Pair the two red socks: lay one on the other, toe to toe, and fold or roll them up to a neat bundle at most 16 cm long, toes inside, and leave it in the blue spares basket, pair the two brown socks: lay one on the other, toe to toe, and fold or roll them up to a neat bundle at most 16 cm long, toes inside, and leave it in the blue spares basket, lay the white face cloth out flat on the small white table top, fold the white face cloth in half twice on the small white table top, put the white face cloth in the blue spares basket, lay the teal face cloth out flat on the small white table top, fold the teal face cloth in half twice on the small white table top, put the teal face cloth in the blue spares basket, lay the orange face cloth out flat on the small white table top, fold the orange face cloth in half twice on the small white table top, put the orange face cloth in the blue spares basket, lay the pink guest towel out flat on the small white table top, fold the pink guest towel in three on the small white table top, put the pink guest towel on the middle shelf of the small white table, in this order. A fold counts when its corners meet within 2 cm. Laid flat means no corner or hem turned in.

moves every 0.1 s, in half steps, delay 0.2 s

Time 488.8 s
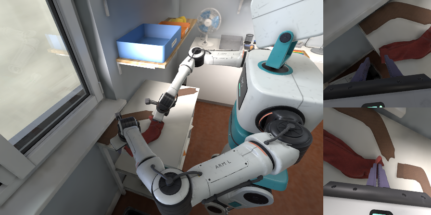C541 R483676425477587544529463588005e545592456 L449672372475594525572501569051e505596289

R494540477512498497500 L497502488502500502500
R496530483508500499500 L497500492
R497516492
hold
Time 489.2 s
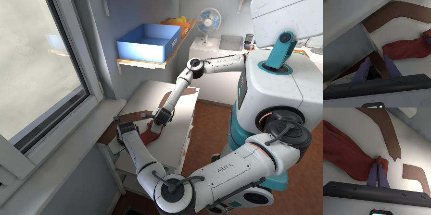C541 R481684418479582553527453584005e541599440 L448673368474593526572501570051e506597285

hold
L500502500
hold
hold
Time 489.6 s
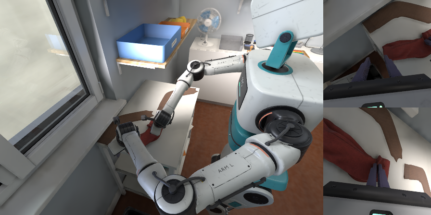C541 R481686418479582554527452584005e541601437 L448673368474593526572501570051e506597285

R502496498500500500517
R502494498
R500496498
R500498500
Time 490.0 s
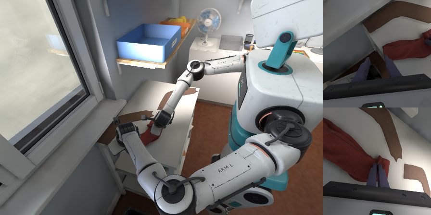C541 R481685417479582554527452584005e541601437 L448673368474593526572501570051e506597285

hold
hold
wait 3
R503480494494500501505 L501500506
R507460489488500503500e499462532 L505502513
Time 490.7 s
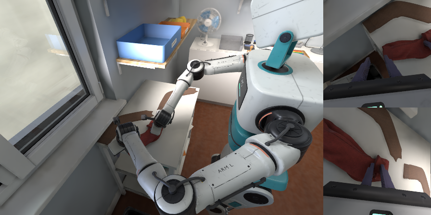C541 R481685417479582554527452584022e541600437 L448673368474593526572501570051e506597285

R517446492481500508500 L510502519
R524444501475500511506 L514504524
R529452525473500511500 L513504526500498498500
R533464548475500511500 L513504526498496498500
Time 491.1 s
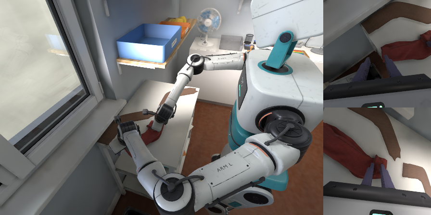C541 R483677416476585546529461587022e541594445 L449673370474593526572501570051e506597286

R538478562477500510500 L513504526498494500500
R543488569479498510508 L517504530498494498500
R543498571483500510500 L518506534498494498500
R541506571487500509504 L518510536498496498500
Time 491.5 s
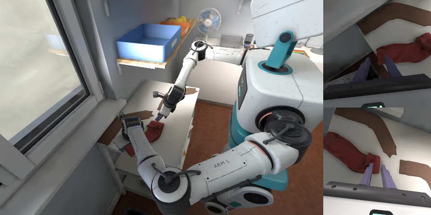C541 R491668425468590529531481593028e551587469 L452674376474593525570501572051e504598290

R532506558489500505500 L517512532498496498500
R522502541494500503500 L514510524
R510500521498500502500 L509506513
hold
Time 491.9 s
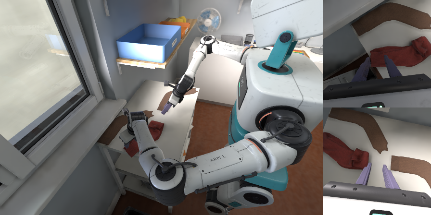C541 R500668440461590518531494595040e567587489 L456676383474594522567501574051e502599297

hold
hold
R514498518500500500505e517488512 L498512500500502500500
R530494537500500500507 L498528500500506500500
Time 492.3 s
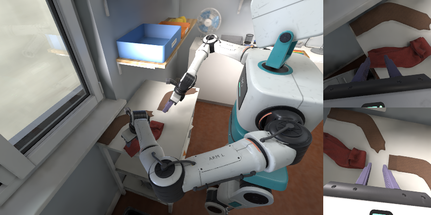C541 R501668442460590517531495595040e570587491 L457677385474594522567501574051e502599298

R543490553 L500540502500510500500
R550492560500500500510 L498544502500512500500
R543494551 L498538502500510500500
R530496535 L500526502500508500500
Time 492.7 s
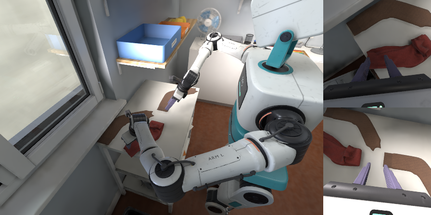C541 R507667449460590517531495595047e578585497 L457682385476594523570500571051e503602299

R514498520 L500514500
hold
R502500500 L500500500
hold
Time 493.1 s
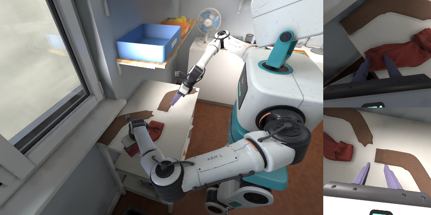C541 R514666458459590517531496595050e590585502 L456688385477594525574500567051e503605300

R500500500
hold
L500498500
L500492502
L497488506
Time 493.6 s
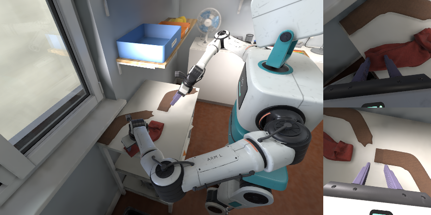C541 R514666458460590517531495595050e590585502 L456688385477594525574500567051e503605300

L495488513
L492492517
L492502517e496496516
L495510512e497498514
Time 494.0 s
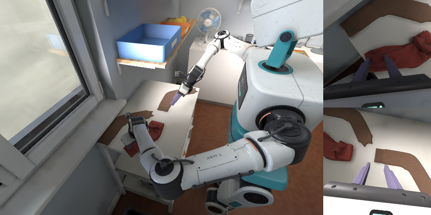C541 R514666458460590517531495595050e590585502 L456686387477594525574500567051e503604301

L497512506
L500508502
hold
hold
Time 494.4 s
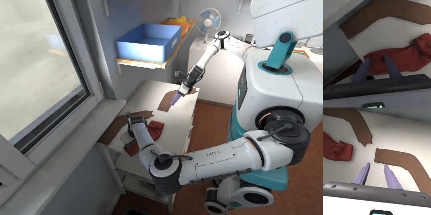C541 R514666458460590517531495595050e590586502 L455688390477594525574500567051e502604304

L500502500
hold
L500502500
L500504500
L500506500
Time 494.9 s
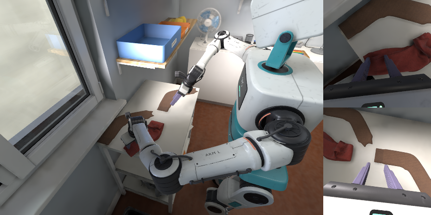C541 R514666458460590517531495595050e590586502 L455688390477594525574501567051e502604305

L500508500
L500508500
L500510500
hold
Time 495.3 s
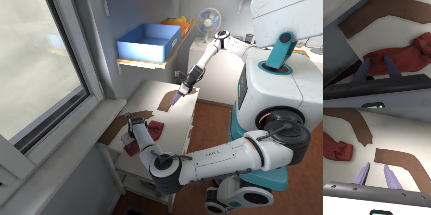C541 R514666458460590517531495595050e590586502 L455689390477594525574500567051e502605305

L500508498500500500500
L500510498500500500490
L500510500500500500490
L500508498500500500490
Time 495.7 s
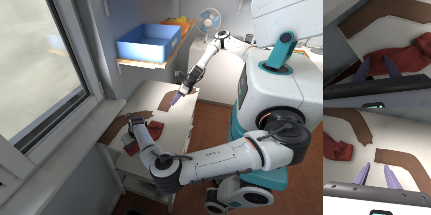C541 R514666458460590517531495595050e590586502 L455690390477594525574501567051e502605305

hold
L500510498498500500490
L500510498498500498490
L502510498498500498490
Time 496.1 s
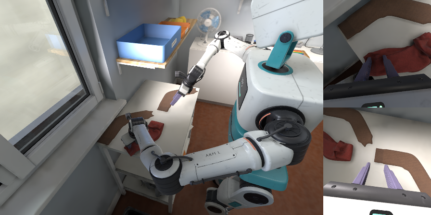C541 R514666458460590517531495595050e590586502 L455690390476594525574501567033e502605305

L502510498500500500490
L502510498500500500490
L500510498498500498490
L500510496498500498493
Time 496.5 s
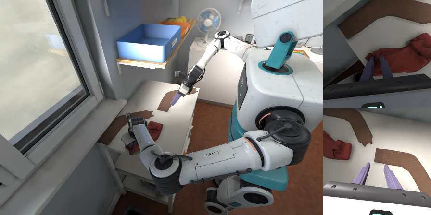C541 R514666458460590517531495595050e590586502 L455690390476594525574501567022e502605305

L500510496498500500493
hold
hold
hold
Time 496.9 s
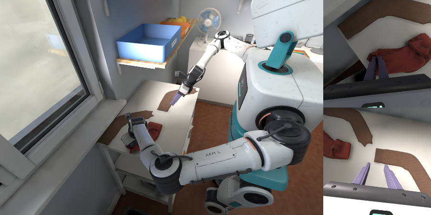C541 R514666458460590517531495595050e590586502 L455690390476594525574501567009e502605305

hold
L500502500500500500500
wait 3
L500500500
hold
hold
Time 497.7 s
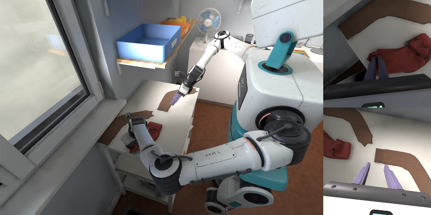C541 R514666458460590517531495595050e590586502 L455689390476594525574501567009e502605305

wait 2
L500502500500500500504
hold
L500502500500500500495
L500502500500500500494
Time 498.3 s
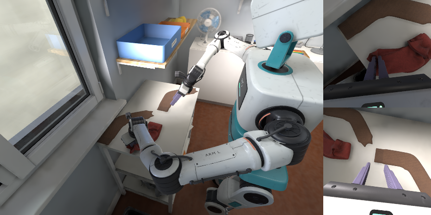C541 R514666458460590517531495595050e590586502 L455689390476594525574501567010e502605305

L500502500500500500494
hold
hold
hold
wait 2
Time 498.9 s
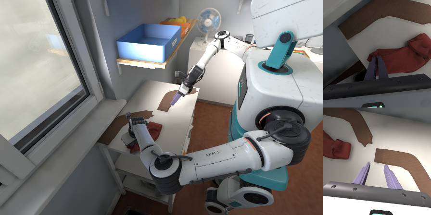C541 R514666458460590517531495595050e590586502 L455689390476594525574501567008e502605305

hold
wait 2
R504502502 L504492502498498498500
R508506505 L511478507496494498500
R511506507 L517456514496492502500
